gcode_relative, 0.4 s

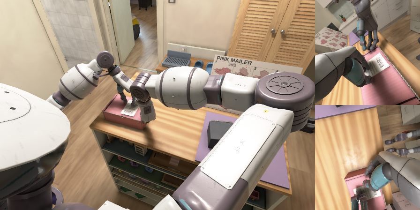R 661 62 998, 57 55 -62, -45 -42 -79, 15, tips 22 39 153, 30 77 155, 6 72 153. L 706 176 984, 1 4 -100, -4 100 4, 25, tips 22 -35 154, 29 -81 154, 5 -81 154. Base. Camera 78 -266 1649, 67 29 -68, 38 -93 -3

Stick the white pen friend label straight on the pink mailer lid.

T1 G91 G1 X0.0 Y0.0 Z0.0 A0.0 B0.0 C0.0 S20.6
T1 M100 (middle) 0.4 3.6 1.5
T2 G91 G1 X-38.4 Y-1.1 Z-1.0 A0.0 B0.0 C0.0 S28.5
